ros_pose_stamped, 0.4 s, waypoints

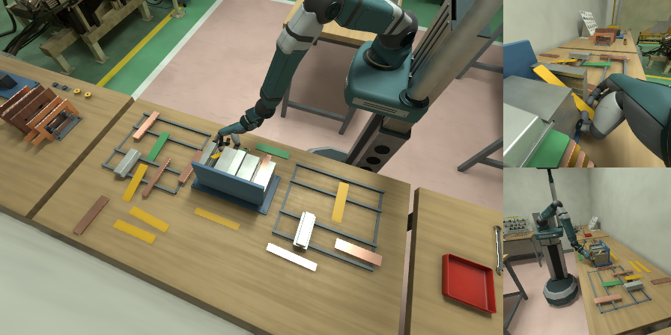R 501 466 45, -2 67 -74, 100 2 -1, 7, tips 17 31 107, 18 61 108, 6 45 63. Base. Camera 198 908 842, 19 -46 -87, -92 -38 -1
pose: {position: {x: 0.5014, y: 0.4661, z: 0.0449}, orientation: {x: -0.654, y: -0.666, z: -0.247, w: 0.261}}
gripper: {position: 0.0074}
thumb: {thumb_x: 0.0171, thumb_y: 0.0306, thumb_z: 0.1073}
index: {index_x: 0.0179, index_y: 0.0611, index_z: 0.1079}
middle: {middle_x: 0.0064, middle_y: 0.0448, middle_z: 0.0626}
base: {forward: 0.0000, left: 0.0000, turn_left: 0.000}

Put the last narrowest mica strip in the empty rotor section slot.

pose: {position: {x: 0.5023, y: 0.4663, z: 0.0429}, orientation: {x: -0.653, y: -0.666, z: -0.247, w: 0.261}}
gripper: {position: 0.0161}
thumb: {thumb_x: 0.0170, thumb_y: 0.0247, thumb_z: 0.1073}
index: {index_x: 0.0169, index_y: 0.0681, index_z: 0.1078}
middle: {middle_x: 0.0063, middle_y: 0.0438, middle_z: 0.0666}
base: {forward: -0.0003, left: 0.0000, turn_left: 0.000}
